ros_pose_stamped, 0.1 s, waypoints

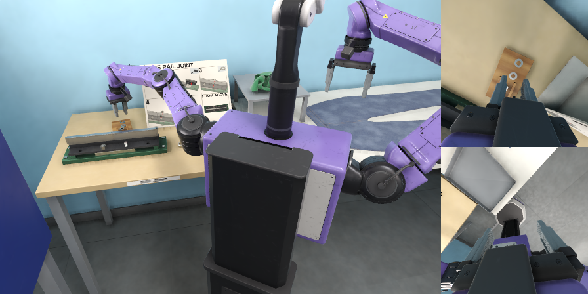R 336 -124 1168, 0 0 -100, 0 -100 0, 94. L 366 823 882, 10 18 -98, 86 -51 0, 33. Base. Camera -576 -134 1527, 75 35 -56, 42 -91 -1
right_pose: {position: {x: 0.3359, y: -0.1243, z: 1.1684}, orientation: {x: -1.000, y: 0.000, z: 0.000, w: 0.000}}
right_gripper: {position: 0.0940}
left_pose: {position: {x: 0.3664, y: 0.8226, z: 0.8815}, orientation: {x: -0.865, y: -0.491, z: -0.090, w: 0.053}}
left_gripper: {position: 0.0329}
base: {forward: 0.0000, left: 0.0000, turn_left: 0.000}

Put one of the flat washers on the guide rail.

right_pose: {position: {x: 0.3360, y: -0.1244, z: 1.1685}, orientation: {x: -1.000, y: 0.000, z: 0.000, w: 0.000}}
left_pose: {position: {x: 0.3669, y: 0.8231, z: 0.8567}, orientation: {x: -0.865, y: -0.489, z: -0.093, w: 0.054}}
base: {forward: -0.0002, left: 0.0000, turn_left: 0.001}
